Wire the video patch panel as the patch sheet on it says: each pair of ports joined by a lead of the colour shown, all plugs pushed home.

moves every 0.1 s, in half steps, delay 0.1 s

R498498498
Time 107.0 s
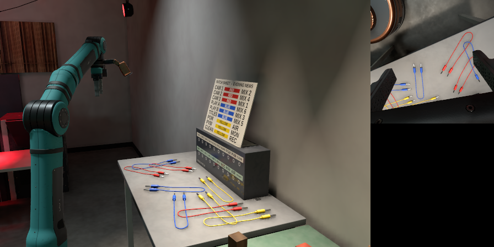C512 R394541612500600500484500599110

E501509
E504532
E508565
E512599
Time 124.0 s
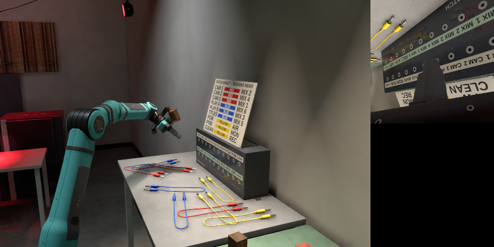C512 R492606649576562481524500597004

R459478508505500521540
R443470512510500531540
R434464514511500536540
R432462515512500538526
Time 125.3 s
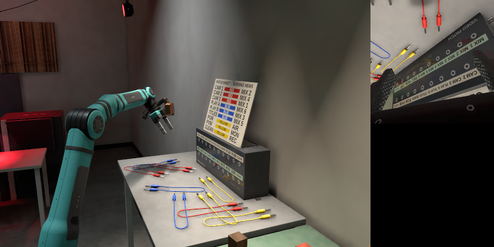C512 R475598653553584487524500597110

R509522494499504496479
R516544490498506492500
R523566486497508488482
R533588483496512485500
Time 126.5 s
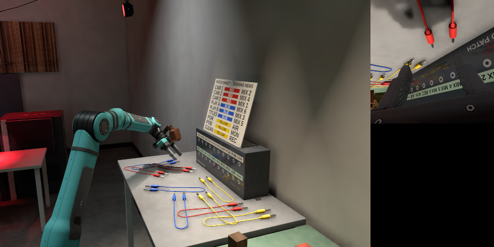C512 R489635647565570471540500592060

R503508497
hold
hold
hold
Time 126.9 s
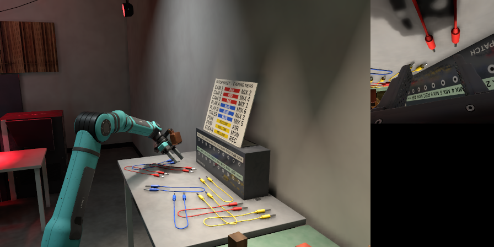C512 R491639647566568469541500591060

R509508491500500500472
R521520488
R536536482
R541546479502500499500
R537548481
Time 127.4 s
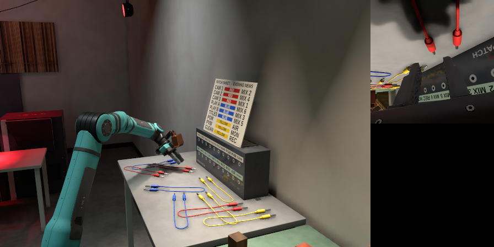C512 R493641646566568469542501591032

R526546486
R516536491
R506526495
hold
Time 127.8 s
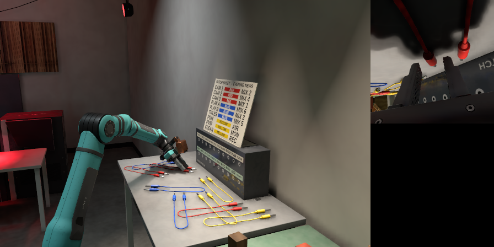C512 R499650643567568470542500591032

R501504497
hold
R499498498500500500468
hold
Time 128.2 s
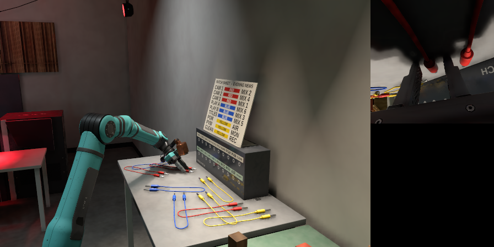C512 R500652643567568470541500591032

hold
hold
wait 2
R498486496
R498472496
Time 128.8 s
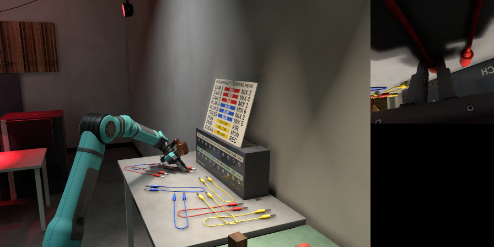C512 R500652643567568470541500591013

R496446500500498500500
R492422502499496498500
R487396506498494496500
R482374508499490494500
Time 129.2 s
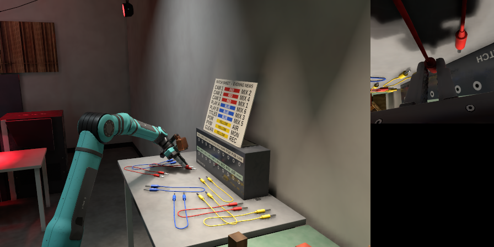C512 R499644643567568470540500592013

R473358514499486492500
R468348518498484490500
R467346519496482489500
R466344519496482489500
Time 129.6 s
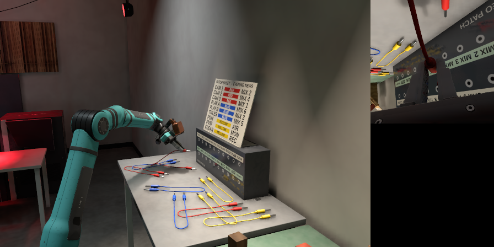C512 R495620646572565475533500594013

R465346520496482487500
R464344519498482486500
R464344520499482488500
R464344521499482488500
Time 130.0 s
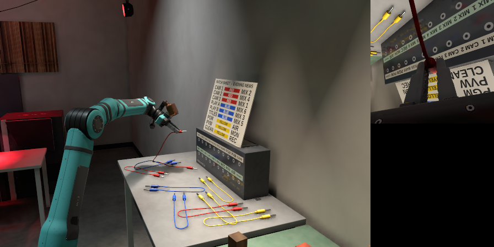C512 R489594650579559482523500597013

R465344520497482488500
R465344521497480486500
R463344520500480488500
R464344519500482488500
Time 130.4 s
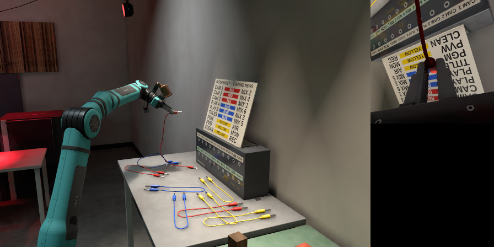C512 R483568654584553490512500599013

R464344520501482488500
R463344521501482486500
R463346522501480486500
R465352525502482486500
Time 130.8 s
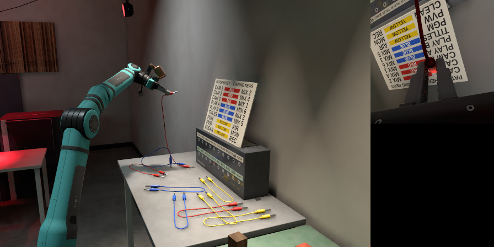C512 R477542657588548499501500600013

R466378534500482488500
R471414545500484492500
R468470560500486496500
R462520569500490504500
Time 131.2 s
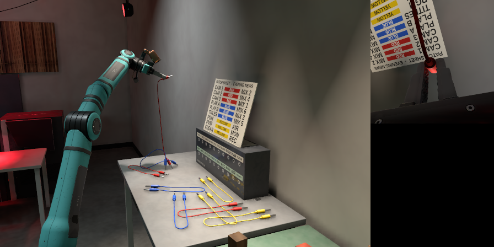C512 R472523664590543508491500600013

R448564575499492510500
R437594575498494518500
R422608571497494524500
R414614567496492528500
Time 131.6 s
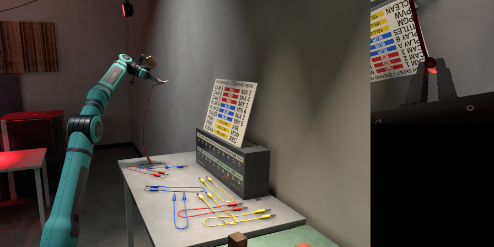C512 R463534677587548512486500599013

R412616562496492530500
R416616560495492530500
R435616546496494526500
R462614530496494522500
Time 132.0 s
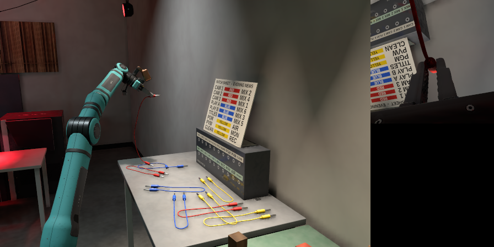C512 R451552687578561514482500598013

R501612506497492516500
R533610486498492510500
R564610468501492506500
R576604459502492502500
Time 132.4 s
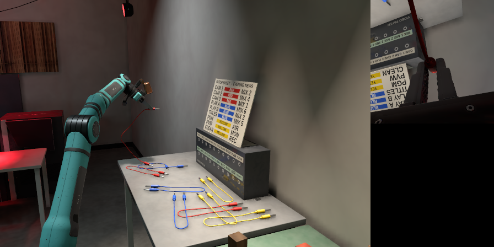C512 R450574690571569516478500598013

R557574466
hold
R504508493
hold
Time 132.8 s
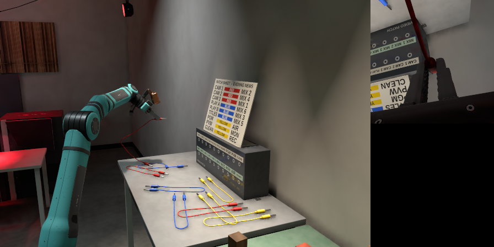C512 R459586685570569519475499597013

hold
hold
hold
hold
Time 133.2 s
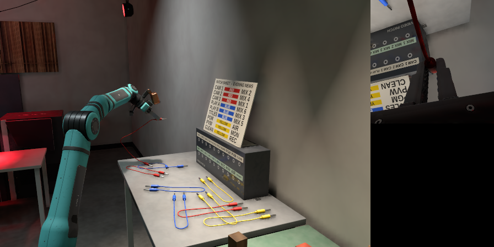C512 R459586685570569518475499597013

R531534483500498500500
R562572468500494500500
R588602455500492500500
R592608450501492498500
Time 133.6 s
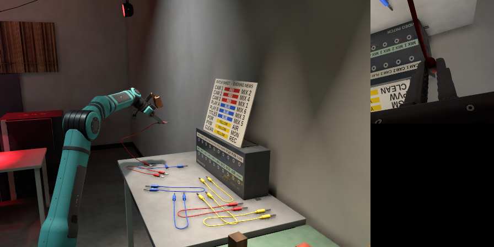C512 R465594682570569519473500596013

R591608451501492498500
R591610452501492498500
R590608452500492500500
R591606454500492500500
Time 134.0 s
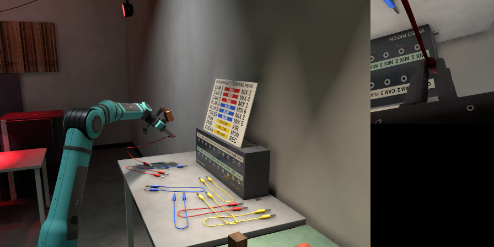C512 R481613675569568523469500595013

R587600462500494500500
R582590471501494498500
R571570485
R560552494
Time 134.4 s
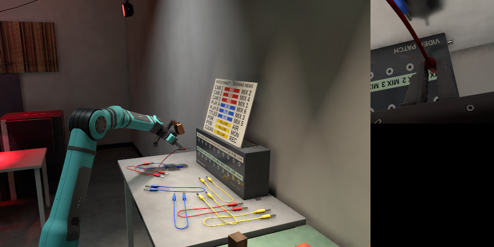C512 R496630669568568526465500594013

R542530503
R527518502
R512506502
hold
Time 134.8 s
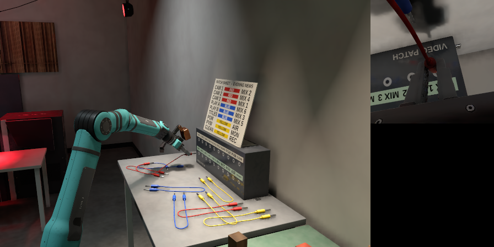C512 R504636669569568526465500594013

R500496500
hold
hold
R510496502
R519496505499498502500
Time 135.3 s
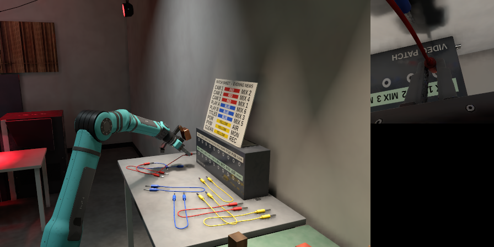C512 R504637669569568526465500594013

R527498508
R529496509
R531496510
R532496510
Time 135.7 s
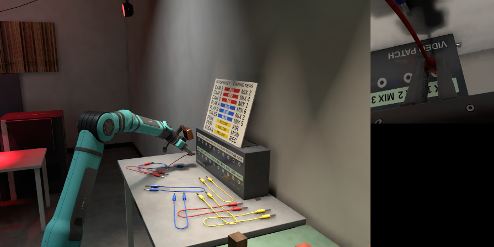C512 R508637671568569526464500593013

R534496513503500499500
R534496513
R528496511
R524498509
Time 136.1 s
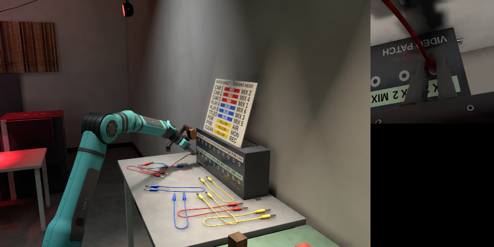C512 R513637673567569526465500594013

R515496506
R509496504
R502496501
R496496499
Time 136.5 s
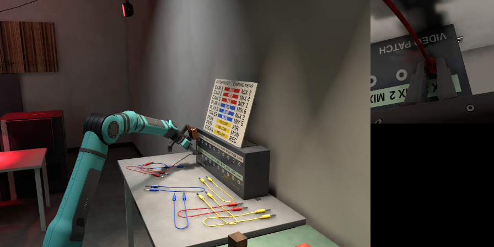C512 R515637673567569526465500594013

hold
R496496499
hold
hold
